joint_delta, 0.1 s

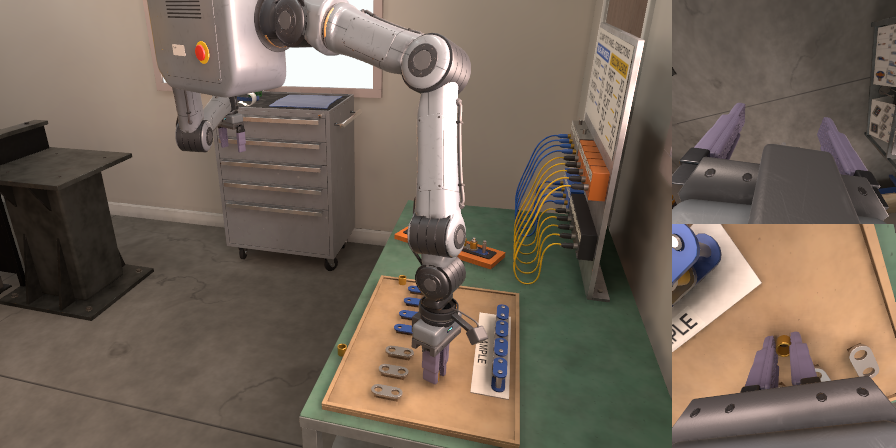R joints -4 83 -108 73 22 9 4, -72 -673 868, 0 0 -100, -100 -3 0, 18. L joints 2 5 35 103 10 -107 -44, 361 500 1008, 0 0 -100, 0 -100 0, 94. Torso joints 634. Base. Camera -777 -1092 1539, 66 63 -41, 68 -73 -2

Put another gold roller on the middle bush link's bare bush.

R500504500504500500499482 B500500500
